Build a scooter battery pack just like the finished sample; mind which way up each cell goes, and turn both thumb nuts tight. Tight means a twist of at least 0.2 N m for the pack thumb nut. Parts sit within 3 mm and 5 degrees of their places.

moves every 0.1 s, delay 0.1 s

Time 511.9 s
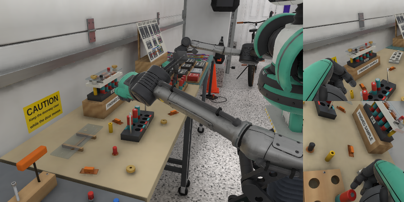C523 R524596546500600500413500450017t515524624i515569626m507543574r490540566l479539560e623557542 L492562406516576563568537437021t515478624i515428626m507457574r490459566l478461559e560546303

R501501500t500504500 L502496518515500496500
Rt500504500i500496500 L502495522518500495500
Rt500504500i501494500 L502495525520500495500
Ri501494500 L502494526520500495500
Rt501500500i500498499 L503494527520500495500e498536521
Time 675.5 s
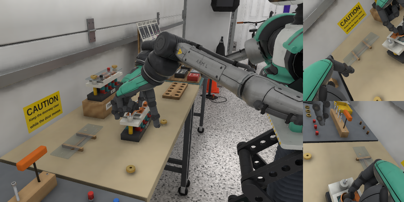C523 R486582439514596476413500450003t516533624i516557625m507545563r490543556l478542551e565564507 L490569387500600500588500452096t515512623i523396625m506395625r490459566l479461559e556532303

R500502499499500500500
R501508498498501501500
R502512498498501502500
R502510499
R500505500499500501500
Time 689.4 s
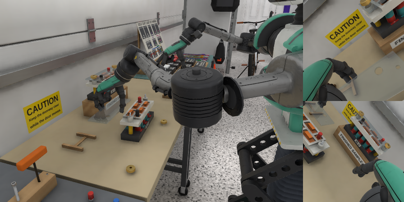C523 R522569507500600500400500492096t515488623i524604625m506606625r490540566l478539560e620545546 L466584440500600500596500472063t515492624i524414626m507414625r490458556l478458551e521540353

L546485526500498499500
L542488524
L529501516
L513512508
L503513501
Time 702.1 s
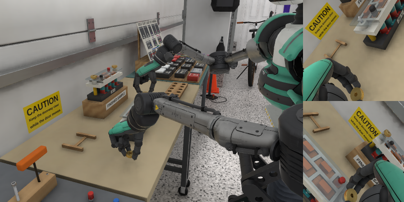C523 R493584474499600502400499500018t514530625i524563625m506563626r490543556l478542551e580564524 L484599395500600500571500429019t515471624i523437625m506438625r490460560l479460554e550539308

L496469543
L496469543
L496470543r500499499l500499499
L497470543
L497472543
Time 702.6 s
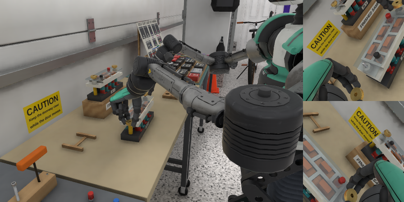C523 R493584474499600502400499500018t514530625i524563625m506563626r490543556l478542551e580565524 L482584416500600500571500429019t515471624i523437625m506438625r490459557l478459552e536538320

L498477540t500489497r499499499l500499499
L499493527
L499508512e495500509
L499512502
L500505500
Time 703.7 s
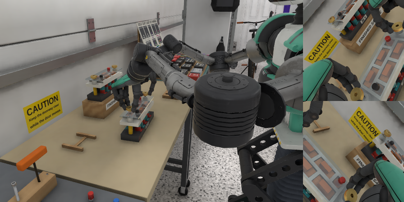C523 R493584474499600502400499500018t514530625i524563625m506563626r490543556l478542551e580565524 L481580430500600500571500429019t515471624i523437625m506438625r489458556l478458551e528537333

L500505500
L501506500
L501507500
L500505500
hold
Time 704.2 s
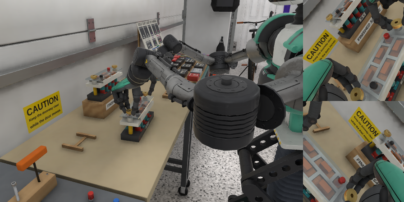C523 R493584474499600502400499500018t514530625i524563625m506563626r490543556l478542551e580565524 L481584430500600500571500429019t515471624i523437625m506438625r489458556l478458551e528539333

hold
Re500491506
Re500478513
Re499469516
Re499467515
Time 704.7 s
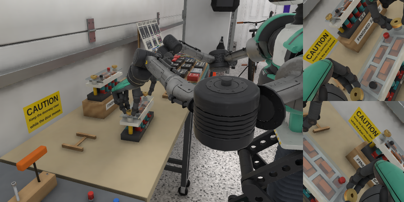C523 R493584474499600503400499500018t514530625i524563625m506563626r490543556l478542551e580561526 L481584430500600500571500429019t515471624i523437625m506438625r489458556l478458551e528539333

Rt501512497i499494498m500491496e499467513
Re499465511
Re499466509
Re499467506
Re499468504
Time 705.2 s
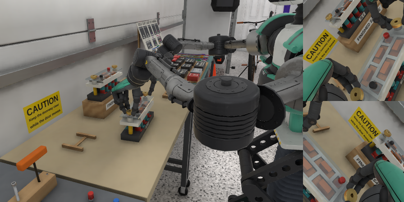C523 R493584474499600503400499500018t514530625i524562625m506563625r490543556l478542551e579544532 L481584430500600500571500429019t515471624i523437625m506438625r489458556l478458551e528539333

Re499470502
hold
hold
Lt499489497m501504499r500499500
hold
hold
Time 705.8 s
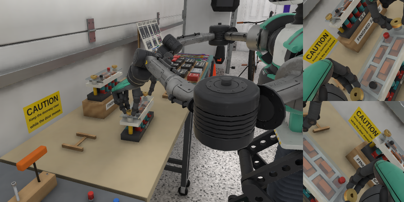C523 R493584474500600502400500500018t515530625i524562625m506563625r490543556l478542551e579533533 L481584430500600500571500429019t515471624i523437625m506438625r490457556l478458551e528539333

Rt501514496i499493498m500491496 L500501499501518501500t500486496i499508498m500506498
Rt501518495i498491497m500489495 L501501499502537502500t500483495i499509497m499507497
R500500500499507501500 L500501499503548502500
R501499500498516503500 L499501499502549501500i499510497m500508497
R501499500498524503500e491499493 L499501499501550500500t501484495m500508497
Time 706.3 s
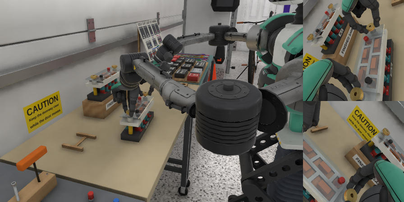C523 R493584474499600501400499506018t514530625i523562625m506563625r490543556l478542551e579533533 L481584430499600503530503405018t514470624i524437625m506438625r490457556l478458551e529540332

R500499500499527502500 L499501500500553499500
R500499500500529501500 L499501500500556499500
R500500500501529500500 L499501500501557500500
R500499500501529500500 L499500500501557500500
R500499500501529500500e479499480 L500501500500557500500e490486569
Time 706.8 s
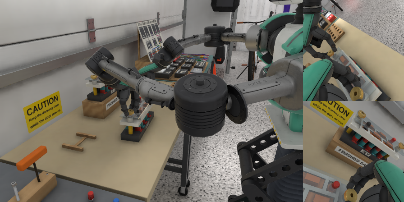C523 R493584474497600501414497551018t514530625i523563625m506563625r490543556l478542551e572534528 L481584430501600503443503418017t515470624i525437625m506438625r490457556l478458551e522543350

R500499500500529500500 L500500500499547500500
R500499500500529500500 L500500500499527500500
R500500499500524500500 L500500499
R500499499501514500500
hold
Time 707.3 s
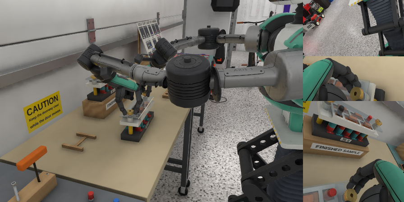C523 R493584474498600502446497584018t514530625i523562625m506563625r490543556l478542551e563535518 L481584430503600502409504458017t515470624i525437625m506437625r490457556l478458551e520539372

hold
Rt502514496i499493498m500491496 L500498500t501488497i498508498m500507498
R501498500500496500500t501506499i500497499m500497499 L500497500500496500500t500495499i499503499m500503499
R500498500500476500500t500499500i500501500m500501500e514493519 L500497500500476500500t500501500i500499500m500499500
R500498500500453500500i500501500m500501500 L500498499500454500500t500501500
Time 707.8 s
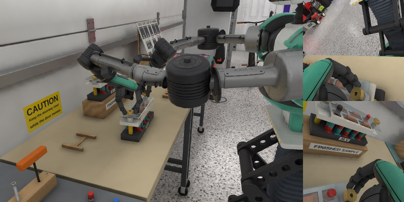C523 R493584474498600502438497578020t515529625i524563625m506563625r490543556l478542551e564534519 L481584430503600501414503448020t515471624i525436626m506437626r490457556l478458551e520540368

R501498500500439500500t499498500i500502500m500502500 L500498498501440500500t500502500i500499500m500498500e509511426
R502499500500437500500t499499500i500503500m500502500 L501498499501438500500t500502500i500498500m500498500
R501499501499440500500t499495500i500505500m500505500r500500501l500500501 L501498500501441500500t500504500i500495500m500494500r500500501l500500501
R501500501499444500500t500496499m500505500r500498503l501498503e528497520 L501499501501445500500i499495499m500495499r500502503l500502504
R500499501499448501500t501497499r500498506l501497504 L501499501502448501500i499497499m500497499r500501503l501503504
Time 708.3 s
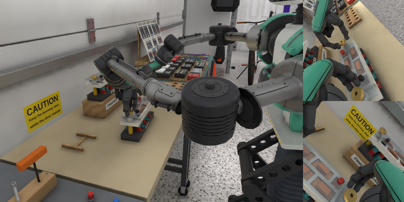C523 R493583474498600501401498488030t514524625i524568625m506569625r490542557l478542552e581533535 L481583430500600502497502400029t514475624i525431626m506431626r490458557l478458552e526542338

R499499500499450501500m500501500r500499504l500499503 L501499500502451501500r500502506l501501503e511488474
R499499500498452501500t501500500i500501500r500500503l500500502 L501498500501453501500l501502503
R499499501498452500500r500500502l500500502 L501499501501453500500r500500504l501502503
R499500501499452500500e483508488 L501500501501452500500t501501500r500500502l501501503
R499500500499449500500r500500502l501500502 L500500501500450500500r500500502e493505514
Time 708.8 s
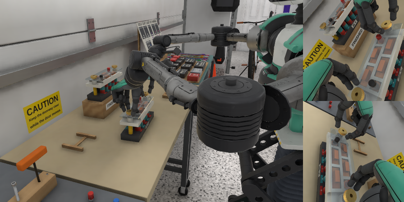C523 R493583474498600498435497424032t515523624i524570625m506570625r490541562l478540556e582535535 L481583430498600503565503424031t514476624i524430625m506430625r490459563l479462557e529538331

R499499499499444500500r500500502 L499499501499445500500r500500502
R500501499499439500500r500500502l501500502 L500500501499440500500r500500502l500500501e482504542
R499501499500436500500r500500502 L500499501499437501500l500500501
R500500500500445499500e457494445 L500500501499446501500
R501499499500468499500r500499501l500499501 L501500500499468501500
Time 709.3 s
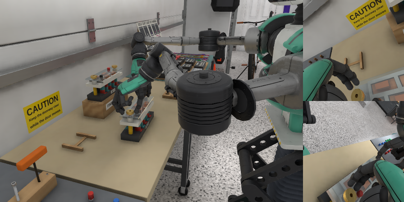C523 R493584474500600496529496404032t515523624i524570625m506570625r490541565l479540559e565538519 L481583430497600501599503512032t515476624i524430625m506430625r490459566l479461559e523540345

hold
R501500500501498500500
L502500501499500499500
hold
L500500500
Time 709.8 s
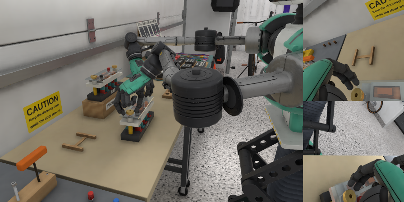C523 R493583474501600496546496411032t515523624i524570625m506570625r490540566l478539559e558537510 L481583430496600499596504529032t515476624i524430625m506430625r490459566l479461559e521541353

hold
R501500500501501500500t500505500i500496500m500495500 Lt500496500i500503500m500504500
R501500500501502500500t500510500i500491500m500490500 L500500500500502500500t500491500i500509500m500510500
R500500501500503500500t500503500i500499500m500498500 L500500500500503500500t500490500i500510500m500510500
Rt501508498i500498499m500498498r500500498l501501499 Lt500497499i499499500m500500499r500500499
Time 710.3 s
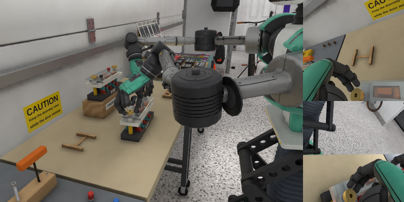C523 R493583474501600497544497410022t515528625i524564625m506564626r490540566l478539559e558536511 L481583430497600499596503528022t515473624i524435625m506436625r490459566l479461559e521541353

Rt501514496i499497498m499496497r500500497l501500497 Lt500492497i499498499m500500498r500500497l500499498
Rt502516495i499494498m499494497 Lt501486495i499501498m500503497l501500497
R501499499500508500500t501516496i499493499m500493498r500500497l501500497 L500500499500508500500t501485496i499504499r500500497l501499497
R501499499500530500500r500500497l501501497 L499500499500529500500t501485496i500505499m500506498r500500497l501499498
R501500499500550500500t501513496i499495499e539502549 L499500498500549500500l501499498e513496455
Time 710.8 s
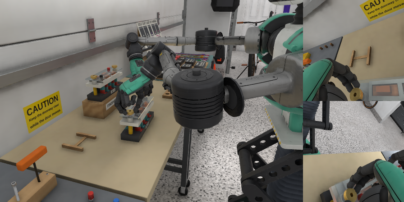C523 R493584475501600497536497407019t515530624i523564625m506564624r490540562l479539556e559537512 L481584430497600499598503519020t516470623i523436624m506436624r490459563l479461556e521541352

R501500499500560500500t502514495i499495498r500500497l500500498 L499500498501558500500m500506498r500500497l500500498
R500500499500560500500t503515495i499494498l500500498 L499499498501558500500l500500498
R500500499499556501500r500501497l500500498e538489532 L499500498501555500500i499504499r500499497l500500498e514495469
R500499499499552501500i499495499l500501498 L498500499501551501500t498486496l500499498
R500499499499549501500 L498500499502547500500r500499497
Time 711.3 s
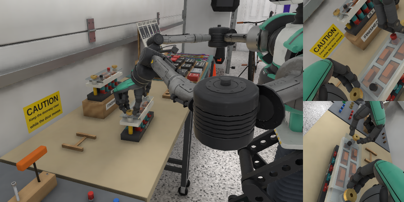C523 R493584475498600498444497418018t514530624i523563624m507564625r490540558l479540553e578535533 L481584430498600501574502432018t517470624i524437624m506436624r490459559l479460553e528539333

R500500499499547500500 L498500499502546500500e500501500
R500500499500546500500r500501499l500501499 L498500499501545500500
R499500499501548500500 L498500500501547500500r500499499l500499499
R499500499501550500500 L498500500501549500500
R499500499501554500500t504514496i499494498m499493497r500501499l500501500 L498500500501553500500
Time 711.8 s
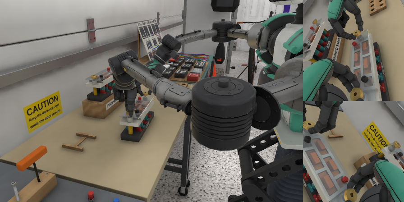C523 R493584474497600499401497485018t514531624i523564625m506564625r490542557l478541551e583529536 L481584430500600503504503400018t517470624i523436624m506436624r490458556l478459551e527540334

R499500500501558500500 L498500501500557500500
R499500500501562500500 L498500501500560499500e483493565
R499500500501562500500 L499500501500560499500
R499500500501546500500 L499499502500544500500t497488496i499506499m500507498
R500500500501523499500 L500500502500522500500
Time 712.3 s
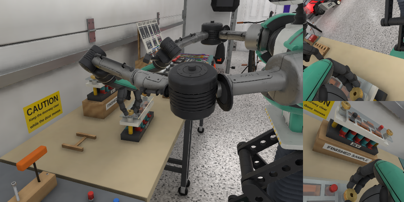C523 R493584474497600501433497574018t515531624i523564625m506564624r490542556l478542551e567530523 L481584429503600502420504440018t517469624i524436624m506435624r490457556l478458551e520540360

hold
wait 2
Rt502513496m500494498r499501500
Rt501508498i500496499m501497499 Lt497489497i499505499
R500499501t500504500i500498500m500499500r500501500 L500499501t499495499i500502499m500503499
R499498500t500499500i499500500m499500500r501499500 L500498502t500501500i500499500m500499500
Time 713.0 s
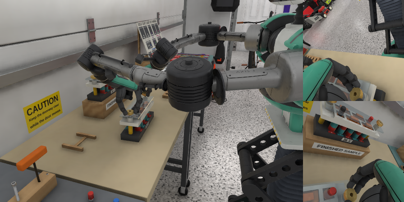C523 R493584474498600502441497581019t515531624i524564625m506564624r490543556l478542551e564531519 L481584430503600502414504449019t516469624i523436625m507435625r490457556l478458551e520539368

R499498501500483500500i499501500m499501500e510494512 L500498502500484500500e500499480
R500499501500460500500t500499500i500502500m500502500 L500499501500462500500t500501500i500498500m500498500
R501499501500443500500t500499500i500503500m500502500 L500499499500445500500t499501500i500498500m500497500
R502499501500438500500t499499500m500503500e541499537 L501499499501440500500t500502500i500498500m500497500e515503433
R501499501500441501500t500499499i500501500 L501498500501442500500
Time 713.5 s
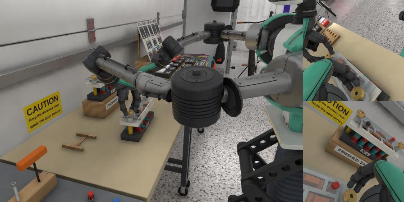C523 R493583474498600502408497538025t515527624i523567625m505566625r491542556l478542551e571530527 L480583430501600502452502412024t517472624i524433625m507432625r490457556l478458551e521540353

R501499501499445501500m500501500e528497520 L501499500501447500500t500502500
R500500501499449501500t500498500r500500502l500499501 L501499501501451500500t499502500i500499500m500499500r500502504l500501501
R499499501499452501500i500501500m501501500r499500504l500498503 L501499500501454501500t499502500i500499500r500501504l501502505
R500499501499455500500i500502500r499499503l501498506 L501499500501456501500t499502500i500499500r500503504l500502504
R499499501499455500500t500499500r500499506l500499504 L502500500501456500500i500499500r500501505l501502504
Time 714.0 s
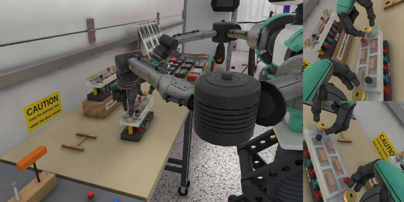C523 R493583474497600500413498451028t515525624i523568625m506568625r490542559l478541553e583530536 L481583430499600502536503407029t516475624i524431625m507431625r490459560l478460554e528537333

R499499500499452500500m500501500r500499505e485522489 L501500501501454500500l501502503
R499500500499450500500t500499500r500499505l500500502 L500500501500452500500r500499503l501501503
R500500500499446499500r500500502 L500499501500448500500r500500502
R499501500499441500500r500500502 L500501501500443500500r500500502
R499501499499438500500l501500501 L500501501499440500500l500499501
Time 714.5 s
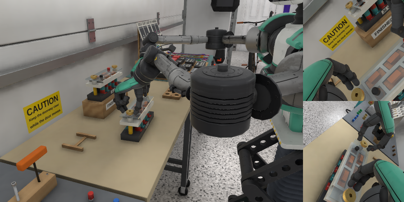C523 R493583475499600497479497402031t515524624i523569625m506570625r490540565l478540558e575538530 L481583430497600502593503463030t516476624i524431625m507430625r490460565l479462558e527534335

R500501499500440500500e455492445 L500501500499441500500
R500500499501459499500l500500501 L500500500499460500500
R500499500501482500500l500499501 L501500500498482500500l500500501
R501499500501496500500 L502500499498496500500
hold
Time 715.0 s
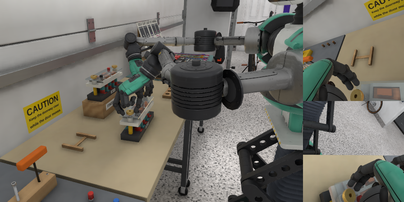C523 R493583474501600496546496411031t515524624i523569625m506570625r490540566l478539559e558537510 L480584430496600499596504529030t516476624i524431625m507430625r490460566l479461559e521537352

hold
R500501501501502500500t500504500i500496500m500496500 L500500500500501499500t499496500i500504500m500504500
R500501500501503500500t500510500i500491500m500490500 L500501500500502499500t499491500i500510500m500510500
Rt500502500i501500500m501500500 L501500499500502500500t500498500i500501500m500501500
R501500500500501500500t501507498i500498499m500499499r500500498l500500499 L501500499t501493498i499502499m499502499r500500498l500499498
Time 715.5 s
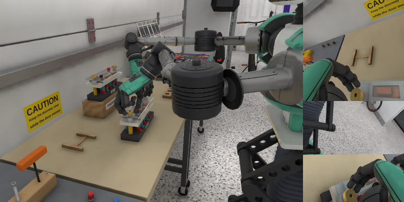C523 R493584474501600497544497410021t515528625i524564625m506564625r490540566l479539559e559537511 L481584430497600499596503527021t515472624i524437625m507436625r490460566l479461560e521537352

Rt501513496i499497498m500498498r500500497l501500497 Lt501487496i499503498m499503497r500500497l501500497
R500500500500504500500t502516495i499494498m500494498 L500500500500504500500t501485496i499506498m499506498l501500497
R500499499500523500500r500500497l501501497 L499499500500523500500t501488497i499504499m500503499r500500497l501499497e505495478
R500499499500545500500t502514496i499494499m500495498r500500497l501501498 L499499499500544500500t501487496i499504499m500504499r500500497l501500498
R501499499500559500500i499494499l501501498e546501553 L500499498500557500500l500500498
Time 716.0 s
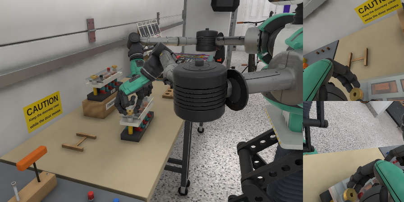C523 R493584475501600497525497403019t515530623i523564624m506564624r490540563l479539556e561538514 L481584430497600499600503508019t516470624i523437624m506436624r491460562l479460556e521536350

R501499499499561500500t501514496r500500497l500500498 L500500499501559500500m500503499r500500497l500500498
R501499499499558501500m500494499l500500498 L499499499501556500500t500486496i500507498m500506498l500500498e515497467
R500499499499553501500t502515496r500500497l500500498 L499499499501551500500r499499497l500499498e511493478
R500499499499549501500 L499499500501548500500l500499498
R500500499499547501500 L499499500501546500500
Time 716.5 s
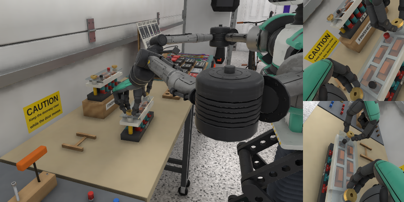C523 R493584475498600498434497425019t514530624i523563625m507564625r490540559l479540553e580535534 L481584430498600501566502424018t516469623i524436624m506436624r490460558l479460553e528534332

R500500499500546501500r500501498l500501499 L499499500502545500500
R500500499500548500500 L499500500501546500500r500499499l500499499
R499500499501550500500 L499500500501548499500
R499500499501553500500t503515496m499493497r499501499l500501499 L499499501500552500500e485508537
R499500500501557500500 L499499501500556500500r500498499
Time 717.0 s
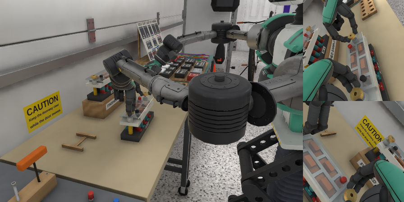C523 R493584474497600499400497497018t514531624i523564625m507564625r491541557l479541551e582531536 L481584430500600503492503400018t516469623i524436624m506436624r490459557l478458551e526538336

R499500500501561500500 L499499501500558500500
R499500500501563500500i499494498r500502499 L500500501500559499500e486493569
R499500500501552500500 L500499501500550499500
R500500500502530499500 L501499501499529500500
L501499501499510500500
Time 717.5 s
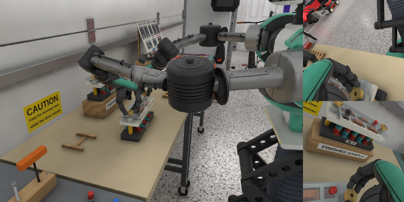C523 R493584474497600502439497579018t514531624i523563624m506564624r490543555l478542551e565532521 L481584430503600503416504446018t516469624i524436624m506437624r490457556l478458551e520538364

hold
hold
R500500501500500500500
hold
R500499501t502508498i500496499m500496499 L501499500t500492498i499504499m500503499
R500498501t500501500i500499500m500499500 L501498500t500499500i500501500m500501500
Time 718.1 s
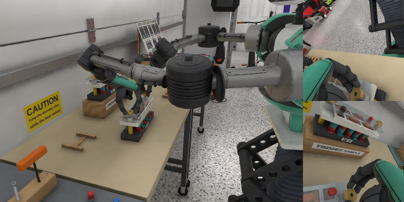C523 R493584474498600503442497581018t514531624i523564624m506564624r490543555l478542551e563533518 L481584430503600502414504449018t516470624i524437624m506437624r490457556l478458551e519537367

R500498501500489500500t500499500i500501500m500501500 L501497500500490500500t500501500i500499500m500499500
R500498501500467500500t500499500i500502500m500502500e521494524 L501498500499468500500t500501500i500498500m500498500e503501458
R501499500500448500500t500499500i500503500m500503500 L501499499500449500500t500501500i500497500m500497500
R502499500500439500500t499499499i500504500m500503500 L501499499500441500500t500502500i500497500m500497500
R502499501500439500500t499499499i500502500e539500533 L501499499501441500500e517496440
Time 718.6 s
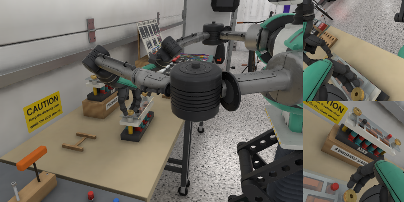C523 R493583474498600502411497545024t515527625i524566625m506566625r490543555l478542551e570531526 L481583430502600502447503415024t516473624i524434625m506434624r490457556l478458551e521538354

R501499501499443501500t499498500e533496524 L501499500501445500500t500502500m500498500r500501502l500501501
R500500501499446501500t500497500m500501500r500499502l500499501 L500499500501449501500t500502500i500499501m500498501r500503503l501503503
R500498501499450501500i500501500m500502500r500498506l500498505 L500499500501452501500i500499501r500501505l500502505
R500500501499452500500r500498505l500498504 L501500500501454501500t499502500i500499500r500501503l500501503
R499499500499453500500i500502501r500498507l501499506 L501500500501455500500m501499500r500500502l500500502
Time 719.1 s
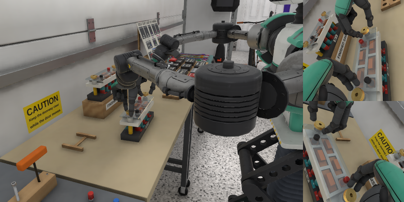C523 R493583475497600500411497455029t514524624i524568625m506569625r490542559l478540553e584531536 L481583430499600503534503406029t516475624i524431626m506431625r490459560l478461555e528533333

R499500500499452500500 L500500500500454500500i500499500r500499504l501500502
R499499500499450500500m501500501r500499504l501500504e478523483 L499500501500452500500r500500504
R499499500499446499500r500500502l500500502 L500500501500448501500
R500500499499441499500 L500500501500443501500l500500502
R500500499499438499500 L499500501499440500500r500501501
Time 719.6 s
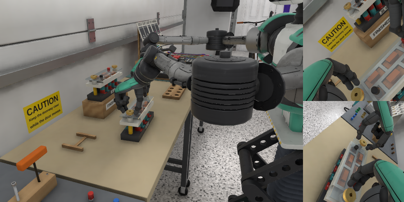C523 R493583475499600498477498403031t514524624i524570626m506570626r490540565l479539559e576539530 L481583430497600502592503461031t515476624i524430625m507430625r490459564l479461557e527530334

R500502498499439499500e453491444 L499501501499441500500r500501501l500500502
R500501498500457499500 L500501500499458500500
R500499499501480500500 L501501499498480500500r500500501
R501499500501495500500 L501499499498495500500
hold
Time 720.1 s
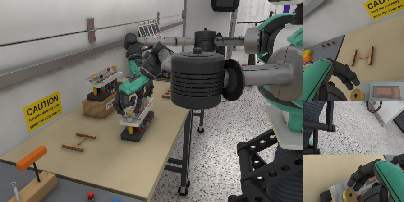C523 R493584474501600496545496411031t514524624i524570626m507570626r490540566l479539559e559537511 L481584430497600499596503528031t515476624i524430625m507430625r490460566l479461559e521531352

R501499500
Rt501503501i500495500m500495500 Lt500496500i500505500m500504500
R500500500501502500500t501509501i500494500m500494500 L500501499500502500500t500491500i500510500m500510500
R500501500500503500500t501510501i500494500m500494500 L501501499500503500500t500497500i499502500m500501500
Rt500501500i500494500m500494500 L501500499t501492498i499503499m499503499r500500498l500500499
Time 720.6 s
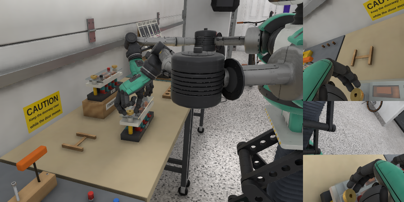C523 R493584474501600497544497410023t515528625i524565626m507565626r490540566l479539559e558537511 L481584430496600499596504527021t515472624i524437626m507436625r490460566l479461559e521531353

R501500499t500504499i500498500m500498499 Lt501487496i499504498m499504497r500500497l501500497
Rt501511496i499496498m499495497r500500499l500500499 Lt501489497i499504498m499504498
R500500500501509500500t502519494i499494497m499494496r500500497l501500497 L499500500500508500500i499504499r500500497
R500500500501531500500t503521493i499493497m499492496 L499500499500529500500t501489497i499504499m500503499r500500497l501500498e507496473
R501500500500550500500m500492497r500500497 L500499499500548500500t501487497i499505499m500504499l500500498
